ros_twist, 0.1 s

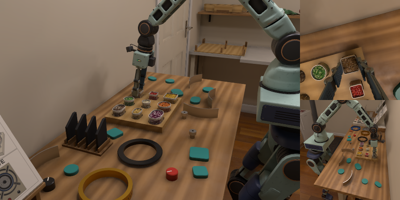R 601 6 59, 18 0 -98, 1 -100 0, 44. Base. Camera 149 1008 496, 33 -85 -41, -93 -37 0

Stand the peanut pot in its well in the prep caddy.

twist: {linear: {x: -0.002, y: 0.005, z: -0.017}, angular: {x: 0.00, y: 0.00, z: 0.00}}
gripper: {position: 0.034}
cmd_vel: {linear: {x: 0.000, y: 0.000}, angular: {z: 0.00}}
